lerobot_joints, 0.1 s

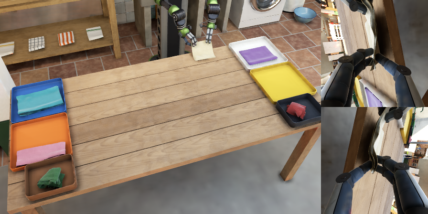R joints -18 -12 96 4 -69 -14, 488 -56 66, 71 42 -57, 48 29 82, 0, tips 0 -11 145, 12 6 147, -12 5 147. L joints -16 -12 96 5 -69 -16, 489 64 66, 70 -43 -57, -49 29 -83, 1, tips 0 9 146, 12 -9 148, -12 -8 147. Torso joints 756. Base. Camera 2135 -850 1393, -64 21 -74, 31 95 0
{"right_j1.pos": -17.9, "right_j2.pos": -11.7, "right_j3.pos": 95.8, "right_j4.pos": 3.6, "right_j5.pos": -68.9, "right_j6.pos": -14.0, "right_grip.pos": 0, "right_thumb_x.pos": 0.0, "right_thumb_y.pos": -10.9, "right_thumb_z.pos": 145.2, "right_index_x.pos": 11.5, "right_index_y.pos": 6.4, "right_index_z.pos": 147.0, "right_middle_x.pos": -11.5, "right_middle_y.pos": 5.0, "right_middle_z.pos": 146.6, "left_j1.pos": -16.0, "left_j2.pos": -11.9, "left_j3.pos": 96.1, "left_j4.pos": 4.5, "left_j5.pos": -69.2, "left_j6.pos": -16.2, "left_grip.pos": 1, "left_thumb_x.pos": 0.0, "left_thumb_y.pos": 9.3, "left_thumb_z.pos": 146.4, "left_index_x.pos": 11.5, "left_index_y.pos": -9.5, "left_index_z.pos": 147.7, "left_middle_x.pos": -11.5, "left_middle_y.pos": -8.4, "left_middle_z.pos": 147.4, "t1.pos": 756.1, "forward.pos": 0.0, "left.pos": 0.0, "turn_left.pos": 0.0}

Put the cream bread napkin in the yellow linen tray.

{"right_j1.pos": -16.5, "right_j2.pos": -11.3, "right_j3.pos": 100.7, "right_j4.pos": 4.7, "right_j5.pos": -72.0, "right_j6.pos": -15.3, "right_grip.pos": 0, "right_thumb_x.pos": 0.0, "right_thumb_y.pos": -3.8, "right_thumb_z.pos": 142.6, "right_index_x.pos": 11.5, "right_index_y.pos": -1.0, "right_index_z.pos": 144.0, "right_middle_x.pos": -11.5, "right_middle_y.pos": -1.5, "right_middle_z.pos": 143.7, "left_j1.pos": -14.8, "left_j2.pos": -11.5, "left_j3.pos": 100.7, "left_j4.pos": 5.5, "left_j5.pos": -71.9, "left_j6.pos": -17.3, "left_grip.pos": 0, "left_thumb_x.pos": 0.0, "left_thumb_y.pos": -1.2, "left_thumb_z.pos": 142.1, "left_index_x.pos": 11.5, "left_index_y.pos": 0.3, "left_index_z.pos": 143.8, "left_middle_x.pos": -11.5, "left_middle_y.pos": 0.4, "left_middle_z.pos": 143.6, "t1.pos": 756.1, "forward.pos": 0.1, "left.pos": 0.0, "turn_left.pos": 0.0}
